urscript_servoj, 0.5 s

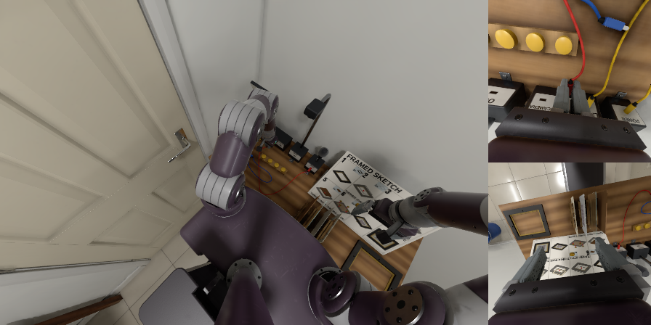R joints 2 4 21 129 0 26 -2, 320 -200 333, 0 0 -100, 0 100 0, 94. L joints 18 53 53 54 23 10 -41, 486 308 53, 21 0 -98, 2 100 0, 10. Torso joints 853. Base. Camera -11 43 928, 33 30 -90, 67 -74 0
servoj([0.0433, 0.0662, 0.3639, 2.2529, -0.0024, 0.4586, -0.0412]) # right
rq_move(0) # right
servoj([0.3068, 0.9304, 0.9175, 0.9404, 0.4063, 0.1663, -0.7179]) # left
rq_move(227) # left
set_torso([0.853])
set_base([0.000, 0.000, 0.0000])

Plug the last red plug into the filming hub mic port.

servoj([0.3024, 0.9564, 0.8750, 0.9446, 0.3748, 0.1768, -0.6814]) # left
rq_move(255) # left
